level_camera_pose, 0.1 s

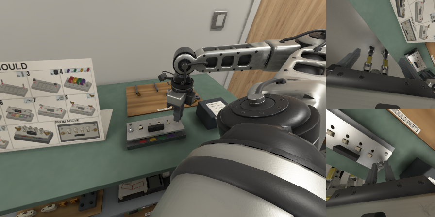R 58 328 350, 0 100 0, 51 0 86, 20. L -341 102 117, 0 100 0, 59 0 80, 110. Base. Head -53 40. Camera 407, 0 64 77, 100 0 0
R514582337500600500551500586020 L415525279500600500559500580110 B500500500 E500500

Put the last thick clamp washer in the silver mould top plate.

R514583338500600500551500586010
